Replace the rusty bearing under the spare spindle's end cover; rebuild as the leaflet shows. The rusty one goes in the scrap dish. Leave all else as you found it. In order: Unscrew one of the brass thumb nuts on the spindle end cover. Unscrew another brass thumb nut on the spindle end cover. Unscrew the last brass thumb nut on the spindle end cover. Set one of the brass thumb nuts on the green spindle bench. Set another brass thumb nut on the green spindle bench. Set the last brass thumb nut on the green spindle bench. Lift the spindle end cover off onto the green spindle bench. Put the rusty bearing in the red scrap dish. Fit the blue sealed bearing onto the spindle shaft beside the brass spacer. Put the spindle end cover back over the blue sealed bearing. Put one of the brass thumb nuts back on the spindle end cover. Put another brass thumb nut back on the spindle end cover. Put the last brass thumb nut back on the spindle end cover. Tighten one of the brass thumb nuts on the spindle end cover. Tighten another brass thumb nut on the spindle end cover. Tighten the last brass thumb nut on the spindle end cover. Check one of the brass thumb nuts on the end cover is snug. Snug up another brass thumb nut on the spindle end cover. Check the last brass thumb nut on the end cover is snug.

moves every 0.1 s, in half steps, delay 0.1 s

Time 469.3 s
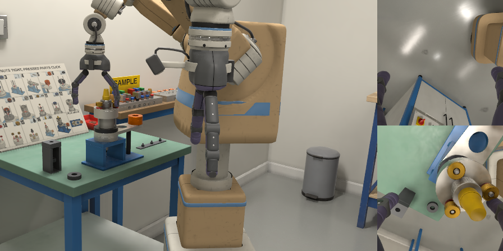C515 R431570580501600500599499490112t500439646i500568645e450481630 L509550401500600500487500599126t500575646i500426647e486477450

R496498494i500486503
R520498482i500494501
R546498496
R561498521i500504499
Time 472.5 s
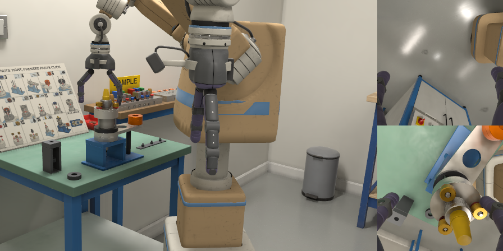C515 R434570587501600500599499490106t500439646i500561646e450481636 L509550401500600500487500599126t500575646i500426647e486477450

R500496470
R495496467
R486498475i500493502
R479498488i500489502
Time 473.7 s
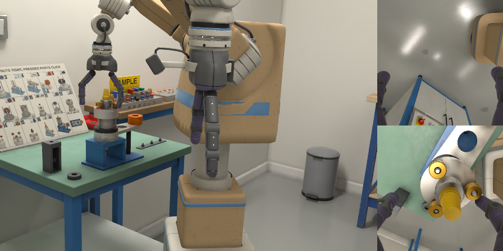C515 R438570581500600500599500490100t500439646i500555648e449482631 L509550401500600500487500599126t500575646i500426647e486477450

R477500540e504500524
R476498502i500502500
R489496481
R502496476
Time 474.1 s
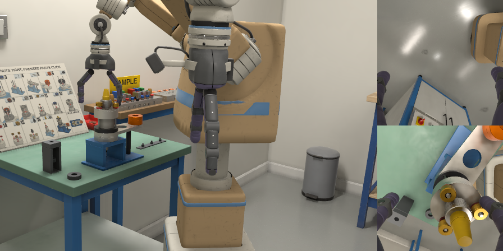C515 R434570587501600500599499490105t500439646i500560647e450482637 L508550401500600500487500599126t500575646i500426647e487477450

R502496470
R495496463
R484496471
R479498486i500491502
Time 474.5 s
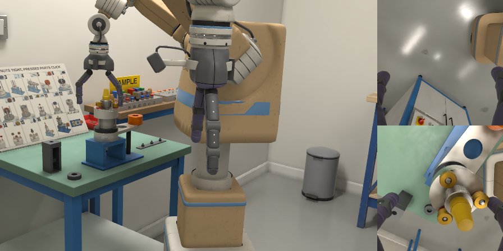C515 R433570581501600500600499491113t500439646i500568645e449482630 L509550401500600500487500599126t500575646i500426647e487477450

R478498500i500489502
R481498507i500487502
R498498496i500489502
R520498482i500495501
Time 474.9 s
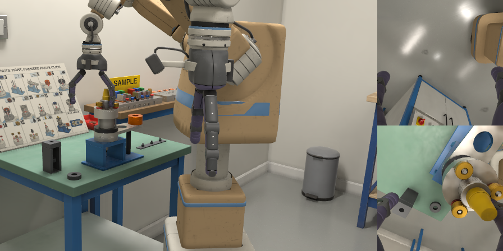C515 R429570580501600500599499489105t500439646i500560646e449482629 L508550401500600500487500599126t500575646i500426647e486477450

R545498494i500498500
R561498517500498500500i500503500
R550498530500484500500i500504499
R526498528500466500500
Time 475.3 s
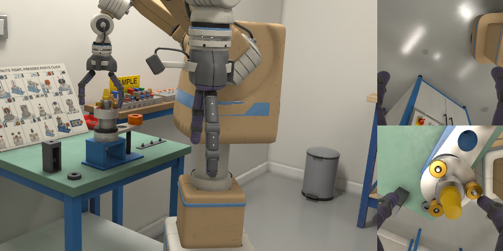C515 R438570580500600500600500491102t500439646i500557647e449482630 L509550401500600500487500599126t500575646i500426647e487477450

R509498517500446498500e507490509
R504498506500428498500i500501500e508488499
R502498502500420500500
R502498502500418500500
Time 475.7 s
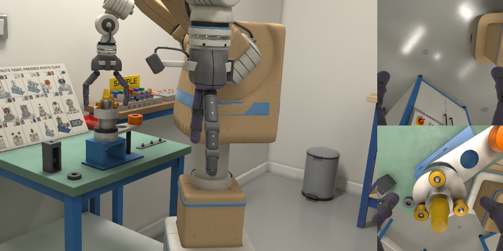C515 R440570583500600500591500541105t500439646i500560646e451479633 L509550401500600500487500599126t500575646i500426647e487477450

R502498504500418500500
R502496502500422500500
R502496502500452500500
R502498502500480500500
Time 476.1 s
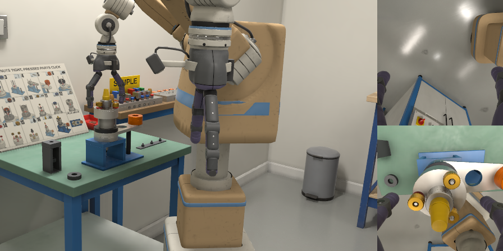C515 R439570583500600501561499579105t500439646i500560647e452478633 L509550401500600500487500599126t500575646i500426647e486477450

hold
hold
R528498504
R552498506e507490507
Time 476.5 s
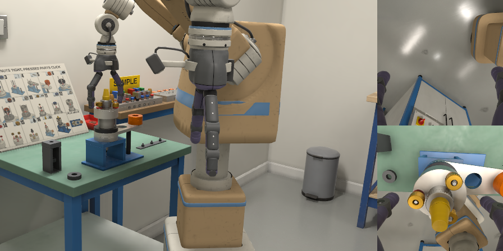C515 R441570583500600501558499581105t500439646i500560647e452478633 L508550401500600500487500599126t500575646i500426647e486477450

R541498517
R514498527
R490498523
R481498517
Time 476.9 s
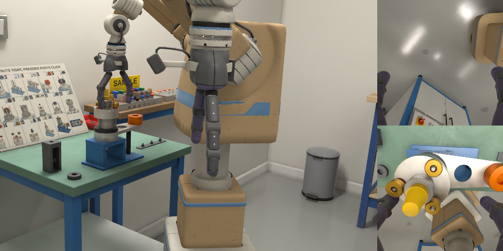C515 R446570586500600500558500581106t500438645i500560647e453477636 L509550401500600500487500599126t500575646i500426647e486477450

R476498520t500502501
R478498526
R492498529500504500500t500507502
R504498528t500510502
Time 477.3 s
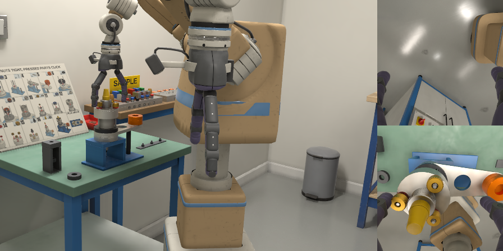C515 R441570588501600500558499582111t500432645i500560647e453478639 L508550401500600500487500599126t500575646i500426647e486477450

R514498525t500511502
R516498521t500513503
R499498512t500512502
R476498496t500507501
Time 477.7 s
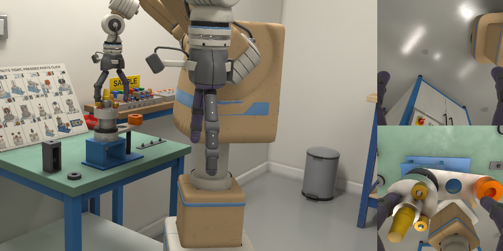C515 R442570593500600500559500581103t500440646i500560647e454478643 L509550401500600500487500599126t500575646i500426647e487477450

R474498468
R488500445t500497499
R528498450t500494499
R558498475t500494499e506488480
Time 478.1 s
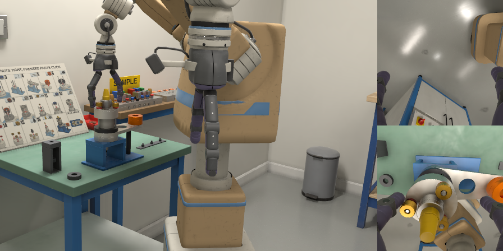C515 R439570585501600501559499581099t500444647i500560647e452479636 L508550401500600500487500599126t500575646i500426647e486477450

R550496506
R518498526t500498500
R492498523
R481498517
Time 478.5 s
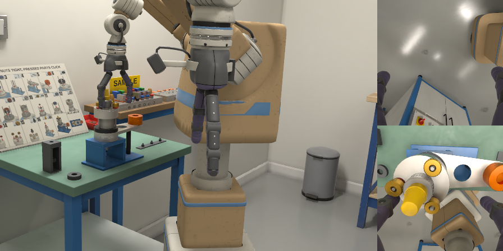C515 R446570586501600500558500581105t500438646i500560647e453477637 L509550401500600500487500599126t500575646i500426647e486477450

R476498518
R478498526t500503500
R489498531t500507501
R501498532t500509502
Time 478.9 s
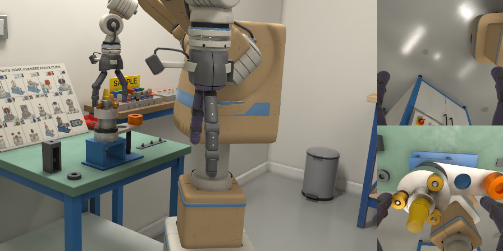C515 R442570588501600500558500582112t500432644i500560647e453478639 L508550401500600500487500599126t500575646i500426647e486477450

R514498527t500512502
R516498521t500514503
R499498510t500513502
R476498496t500507501
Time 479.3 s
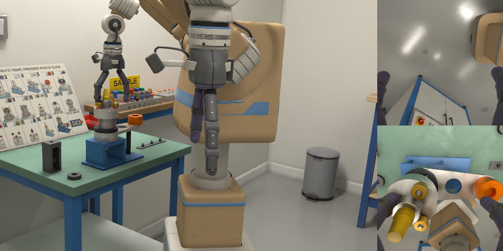C515 R442570593500600500559500581102t500441646i500560647e454478643 L509550401500600500487500599126t500575646i500426647e487477450

R472498468
R489498443t500497500
R528498448t500494499
R558498473t500494499
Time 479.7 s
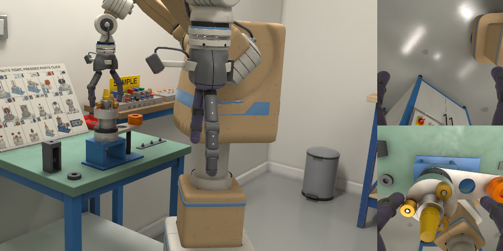C515 R439570585501600501559499581099t500444647i500560647e452479636 L508550401500600500487500599126t500575646i500426647e486477450

R546498506
R516500525e507496519
R492500525t500499500
R483498517
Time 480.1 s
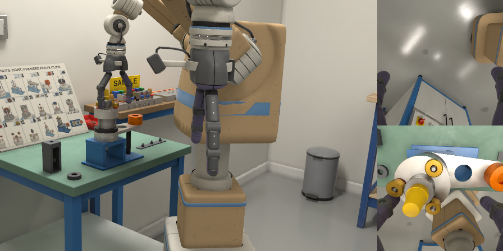C515 R446570586501600500558500581105t500438646i500560647e453478637 L509550401500600500487500599126t500575646i500426647e486477450

R476498520
R478498526t500503501
R489498531t500507501
R504496530t500509502
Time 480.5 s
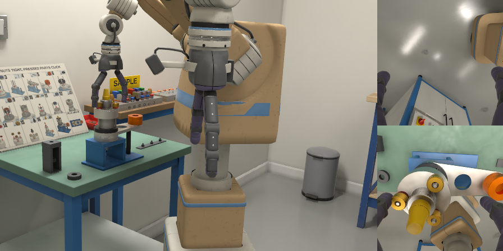C515 R442570588501600500558500582111t500432645i500560647e453478639 L508550401500600500487500599126t500575646i500426647e486477450

R514496527t500511502
R516498521t500513503
R499498512t500513502
R476498498t500508501
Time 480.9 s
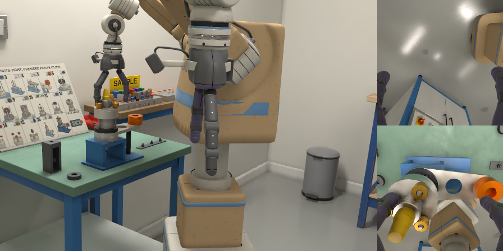C515 R442570593500600500559500581102t500441647i500560647e454478643 L509550401500600500487500599126t500575646i500426647e487477450

R472498468
R484498445t500497500
R496498456t500494499
Rt500494499
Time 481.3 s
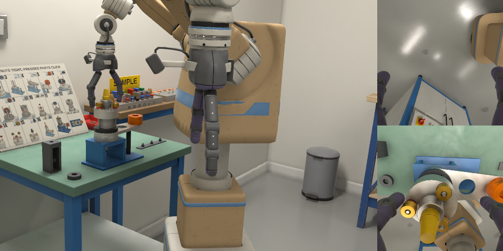C515 R438570585501600501559499581099t500444647i500560647e452479637 L508550401500600500487500599126t500575646i500426647e487477450

Rt500496499
Rt500498500
R502498502
hold
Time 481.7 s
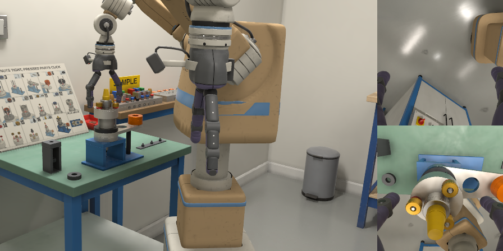C515 R438570585501600500559499581105t500439646i500560647e452479635 L509550401500600500487500599126t500575646i500426647e486477450

hold
R500498500
hold
hold
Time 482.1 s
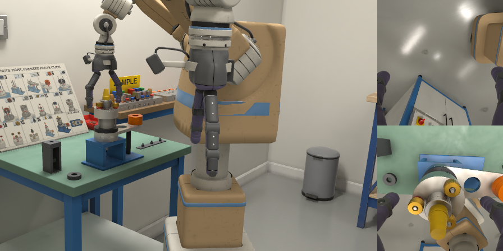C515 R438570584501600500559499581105t500439646i500560647e452479634 L509550401500600500487500599126t500575646i500426647e487477450

hold
R536496497
R565496493
R550498506
R518498522e505494514
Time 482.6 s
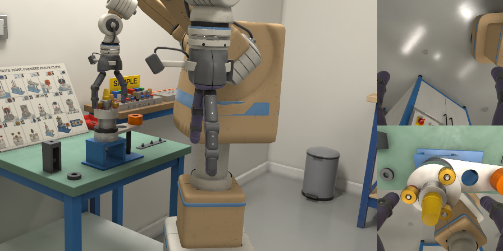C515 R445570583500600500559500581105t500439646i500560647e452478635 L509550401500600500487500599126t500575646i500426647e487477450

R490498523
R481498517
R478500518
R480498526t500503500
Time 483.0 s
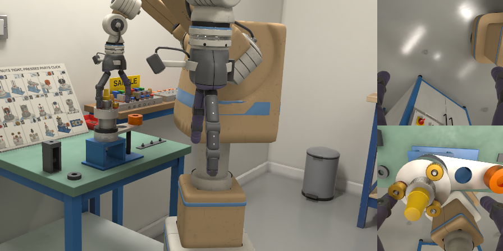C515 R444570586501600500558500582107t500436646i500560647e453478637 L509550401500600500487500599126t500575646i500426647e486477450

R489498531t500506501
R504498530t500509501
R514498527t500511502
R516498521t500513502
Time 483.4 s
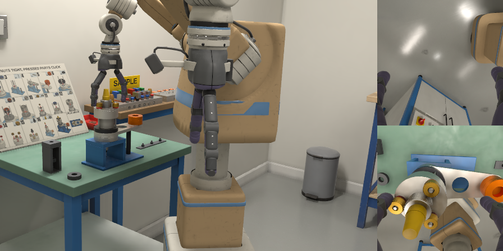C515 R441570591500600500559500581112t500431644i500560647e453478642 L508550401500600500487500599126t500575646i500426647e486477450

R499498512t500514503
R478498498t500509502
R474498470
R489498443t500496500
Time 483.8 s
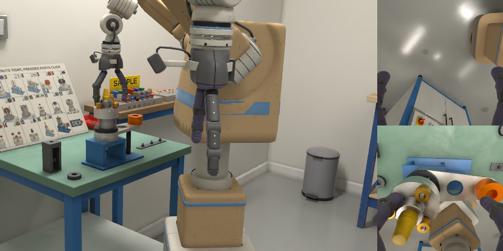C515 R439570592501600500559499581098t500445647i500560647e452479640 L509550401500600500487500599126t500575646i500426647e486477450

R528498450t500494499
R560498475t500494499
R550496506
R516496525e509494519
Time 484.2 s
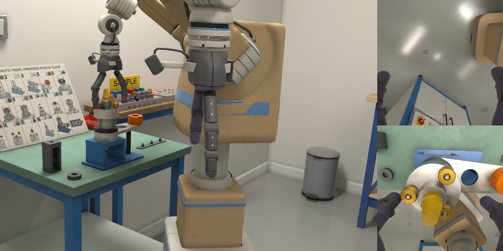C515 R444570583500600501559499581103t500441647i500560647e452479634 L508550401500600500487500599126t500575646i500426647e486477450

R490498523
R481498517
R474498518
R476498526
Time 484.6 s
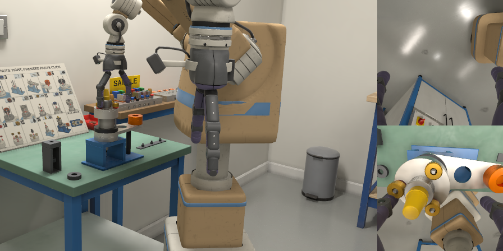C515 R445570586501600500557500582106t500437646i500560647e453478637 L509550401500600500487500599126t500575646i500426647e486477450

R489500531t500505501
R504498530t500508501
R514498527t500510501
R514498521t500512502
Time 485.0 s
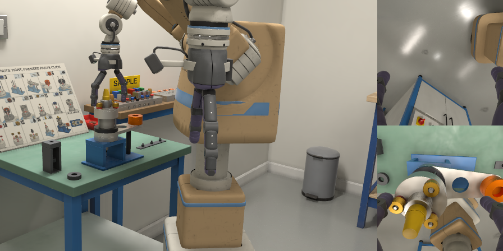C515 R441570590500600500559500581112t500431644i500560647e453479641 L508550401500600500487500599126t500575646i500426647e486477450

R499498512t500513502
R478498498t500509502
R474500468t500502501
R488500445t500496500
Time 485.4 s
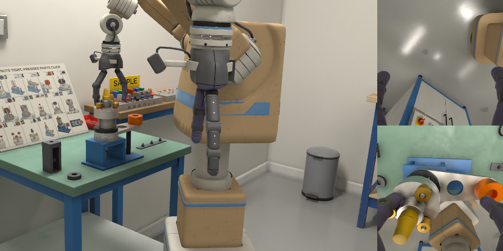C515 R440570592501600500559499581099t500444646i500560647e453479642 L509550401500600500487500599126t500575646i500426647e487477450

R528498450t500494499
R558496475
R546496506
R516496525
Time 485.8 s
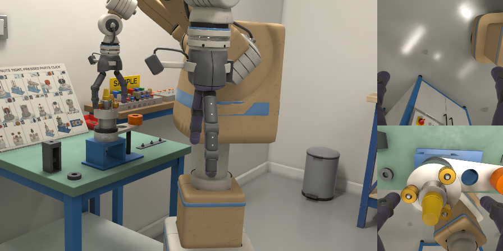C515 R445570583500600501559499581104t500439646i500560647e452479635 L509550401500600500487500599126t500575646i500426647e486477450

R492498523
R481500517
R476500518
R480500526t500504501e503498512
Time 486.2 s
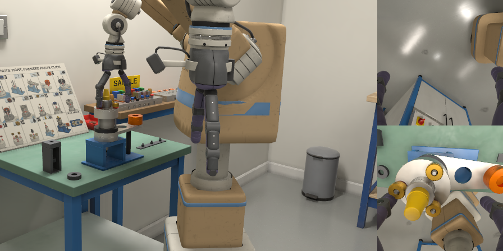C515 R444570586501600500558500582108t500436645i500560647e452479637 L509550401500600500487500599126t500575646i500426647e486477450

R492498529t500506501
R504498528t500509502
R514498525t500511502
R514498521t500513503
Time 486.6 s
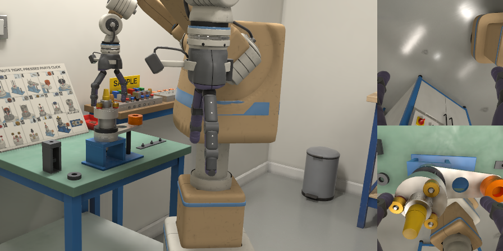C515 R441570591500600500559500581112t500432644i500560647e453479642 L508550401500600500487500599126t500575646i500426647e486477450

R499498514t500514503
R480498498t500510502
R474498468t500503500
R487498443t500496499
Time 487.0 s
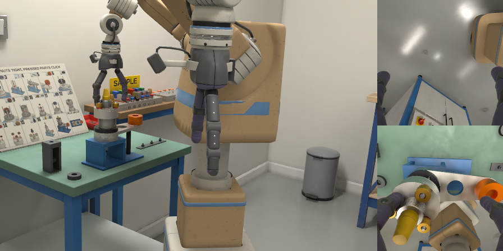C515 R440570592501600500559500581099t500445647i500560647e453479642 L509550401500600500487500599126t500575646i500426647e487477450

R526498450t500494499
R558498477t500494499
R550498508
R518498524
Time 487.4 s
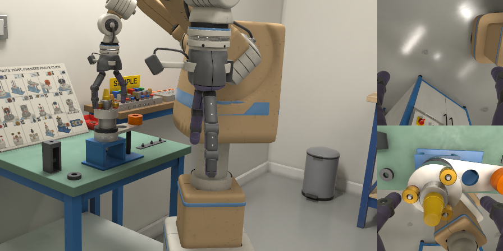C515 R444570583500600501559499581103t500441646i500560647e452479634 L508550401500600500487500599126t500575646i500426647e486477450

R490498521
R481498517
R476498518
R478498526
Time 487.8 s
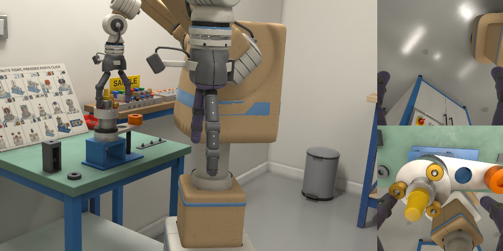C515 R444570586501600500558500582107t500436645i500560647e452479637 L509550401500600500487500599126t500575646i500426647e486477450

R491498531t500506501
R504498530t500508502
R514498527t500510502
R516498521t500512502e507494511
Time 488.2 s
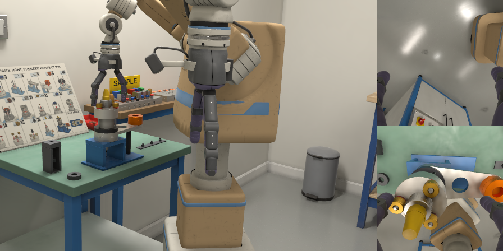C515 R441570591500600500559500581111t500432645i500560647e453480643 L508550401500600500487500599126t500575646i500426647e486477450

R499498512t500512502
R478496498t500508501
R474498468t500504501
R488500445t500497500
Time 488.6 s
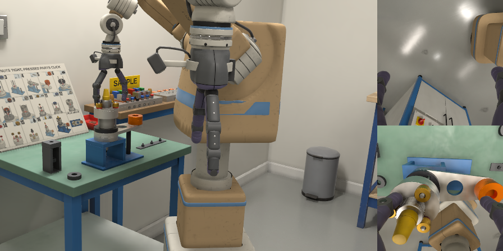C515 R439570592501600500559499581098t500445647i500560647e452479640 L509550401500600500487500599126t500575646i500426647e486477450

R526500452t500494499
R558498475
R550498506
R516498523
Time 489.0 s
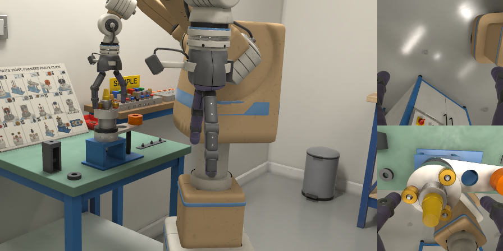C515 R444570583500600501559499581103t500440646i500560647e452479634 L508550401500600500487500599126t500575646i500426647e486477450

R490498523
R481498517
R476498518
R478498526
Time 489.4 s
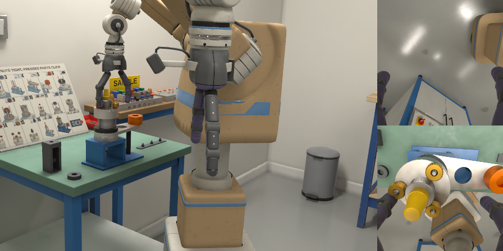C515 R444570586501600500558500582108t500435645i500560647e452480638 L509550401500600500487500599126t500575646i500426647e486477450

R489498531t500506501
R504498530t500508502
R514498525t500510502
R515498519t500511502
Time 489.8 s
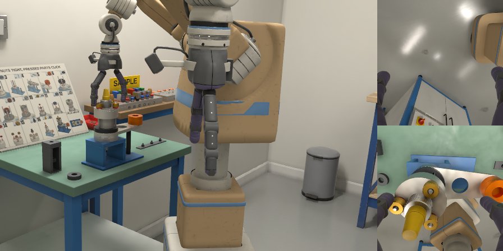C515 R441570591500600500559500581111t500432644i500560647e452480642 L508550401500600500487500599126t500575646i500426647e486477450

R499498512t500511502
R478496498t500507501e499498488
R474498468t500501501
R483500442t500496500
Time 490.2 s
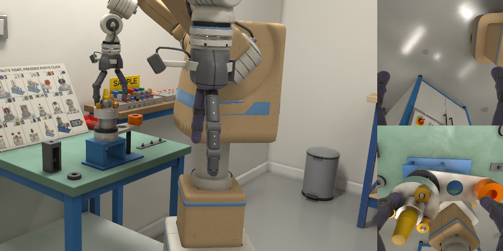C515 R439570592501600500559499581099t500445647i500560647e452480640 L509550401500600500487500599126t500575646i500426647e487477450

R496500456t500495499
Rt500496499
hold
hold
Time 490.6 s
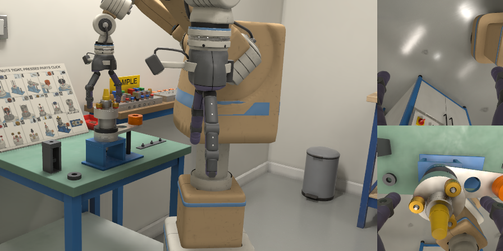C515 R438570584501600501559499581104t500440646i500560647e451480635 L509550401500600500487500599126t500575646i500426647e486477450

R502498502
hold
R520498498
R553496492
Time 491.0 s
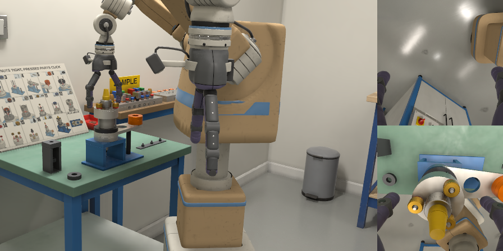C515 R438570584501600500559499581104t500439646i500560647e451480635 L509550401500600500487500599126t500575646i500426647e486477450

R558496499
R533498517
R500498524
R484498521
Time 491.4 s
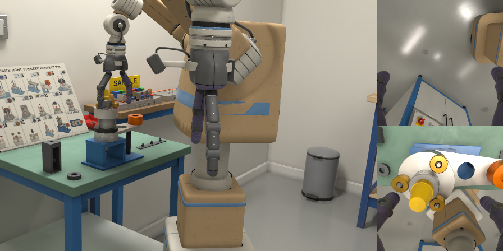C515 R446570584500600500559500581104t500439646i500560647e452479636 L509550401500600500487500599126t500575646i500426647e486477450

R478498518
R476498522
R484498529
R495498532t500507501
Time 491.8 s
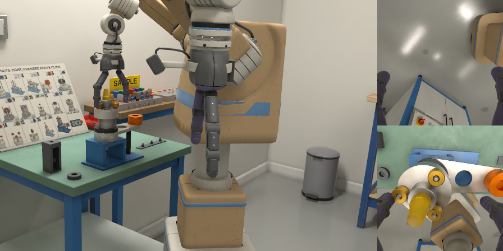C515 R442570587501600500558499582111t500432645i500560647e452480640 L509550401500600500487500599126t500575646i500426647e486477450

R508498529t500510502
R516498525t500513502
R509498517t500514503
R489500509t500515503
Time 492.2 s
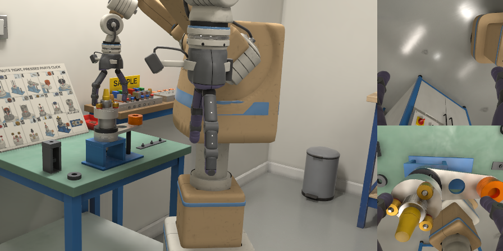C515 R442570592500600500559500580112t500432644i500560647e453480643 L508550401500600500487500599126t500575646i500426647e486477450

R473498484t500504501e494500473
R476500450t500498500e491496443
R505498440t500495499e491496441
R548498458t500495499e497496464
